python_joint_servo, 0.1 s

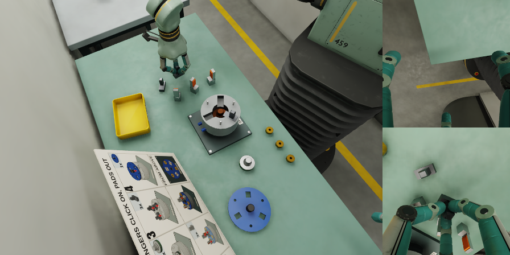R joints 113 73 -112 110 -117 106 14, 413 -419 78, 0 1 -100, -98 19 0, 7, tips 0 -10 144, 11 6 145, -11 6 145. L joints 121 50 -105 95 -111 120 -86, 486 303 218, 0 0 -100, 0 -100 0, 142, tips 0 82 147, 71 -41 147, -71 -41 147. Torso joints 280. Base. Camera 731 3 689, -28 -34 -90, -68 73 -6
right.servo_j([1.964, 1.277, -1.950, 1.928, -2.050, 1.849, 0.236])
right.gripper.move(0.007)
right.move_thumb(0.000, -0.010, 0.144)
right.move_index(0.011, 0.006, 0.145)
right.move_middle(-0.011, 0.006, 0.145)
left.servo_j([2.108, 0.864, -1.829, 1.663, -1.931, 2.094, -1.507])
left.gripper.move(0.142)
left.move_thumb(0.000, 0.082, 0.147)
left.move_index(0.071, -0.041, 0.147)
left.move_middle(-0.071, -0.041, 0.147)
torso.move(0.280)
base.move(0.000, 0.000, 0.000)

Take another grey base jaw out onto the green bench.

right.servo_j([1.876, 1.299, -1.962, 1.926, -2.064, 1.743, 0.253])
right.gripper.move(0.000)
right.move_thumb(0.000, -0.005, 0.141)
right.move_index(-0.005, 0.001, 0.136)
right.move_middle(0.005, 0.002, 0.137)
